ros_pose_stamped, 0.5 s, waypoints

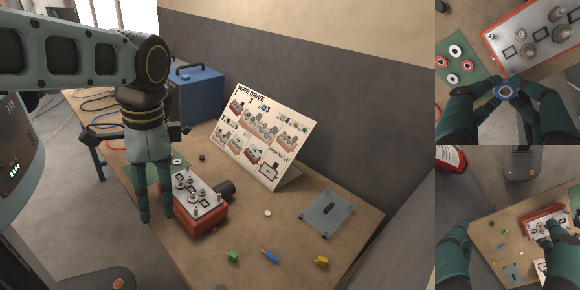R 379 -158 1151, 0 0 -100, 0 100 0, 112, tips 19 -66 131, 19 66 131, -19 66 131, -19 -66 131. L 410 119 976, -1 0 -100, -12 -99 0, 12, tips 19 12 130, 19 -16 130, -19 -17 130, -19 10 131. Base. Camera 388 -466 1456, 27 76 -58, 95 -29 6
right_pose: {position: {x: 0.3794, y: -0.1581, z: 1.1505}, orientation: {x: 0.000, y: -1.000, z: 0.000, w: 0.001}}
right_gripper: {position: 0.1117}
right_thumb: {thumb_x: 0.0186, thumb_y: -0.0658, thumb_z: 0.1312}
right_index: {index_x: 0.0186, index_y: 0.0657, index_z: 0.1312}
right_middle: {middle_x: -0.0186, middle_y: 0.0657, middle_z: 0.1312}
right_ring: {ring_x: -0.0186, ring_y: -0.0657, ring_z: 0.1312}
left_pose: {position: {x: 0.4102, y: 0.1186, z: 0.9757}, orientation: {x: -0.998, y: 0.058, z: 0.003, w: 0.001}}
left_gripper: {position: 0.0119}
left_thumb: {thumb_x: 0.0187, thumb_y: 0.0117, thumb_z: 0.1297}
left_index: {index_x: 0.0186, index_y: -0.0165, index_z: 0.1297}
left_middle: {middle_x: -0.0186, middle_y: -0.0169, middle_z: 0.1296}
left_ring: {ring_x: -0.0186, ring_y: 0.0101, ring_z: 0.1305}
base: {forward: 0.0000, left: 0.0000, turn_left: 0.000}

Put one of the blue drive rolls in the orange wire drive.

right_pose: {position: {x: 0.3793, y: -0.1578, z: 1.1498}, orientation: {x: 0.000, y: -1.000, z: 0.000, w: 0.001}}
left_pose: {position: {x: 0.4302, y: 0.0667, z: 0.9796}, orientation: {x: -0.989, y: -0.145, z: 0.000, w: 0.000}}
left_gripper: {position: 0.0000}
left_thumb: {thumb_x: 0.0179, thumb_y: 0.0016, thumb_z: 0.1255}
left_index: {index_x: 0.0196, index_y: 0.0042, index_z: 0.1199}
left_middle: {middle_x: -0.0176, middle_y: 0.0016, middle_z: 0.1209}
left_ring: {ring_x: -0.0176, ring_y: -0.0129, ring_z: 0.1175}
